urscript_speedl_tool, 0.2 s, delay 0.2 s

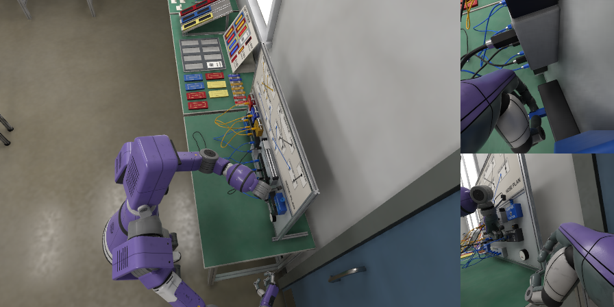R 267 1455 237, -26 50 82, 72 -47 51, 12, tips 18 28 106, 18 66 108, 6 43 74, -10 40 66. L 304 1429 603, 36 89 -27, 24 -37 -90, 0, tips 16 -36 105, 19 -56 107, 7 -45 62, -10 -43 56. Base. Camera 1576, 7 85 52, 100 -8 0

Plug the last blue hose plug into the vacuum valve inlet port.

speedl(in_tool([0.000, 0.000, 0.000, 0.00, 0.00, 0.00]), a=5) # right
rq_move(223) # right
set_thumb([0.000, 0.000, 0.000]) # right
set_index([0.000, 0.000, 0.000]) # right
set_middle([0.000, 0.000, 0.000]) # right
set_ring([0.000, 0.000, 0.000]) # right
speedl(in_tool([0.004, 0.000, -0.001, 0.00, 0.00, 0.00]), a=5) # left
rq_move(255) # left
set_thumb([0.000, 0.000, 0.000]) # left
set_index([0.000, 0.000, 0.000]) # left
set_middle([0.000, 0.000, 0.000]) # left
set_ring([0.000, 0.000, 0.000]) # left
set_base([0.000, 0.000, 0.00])
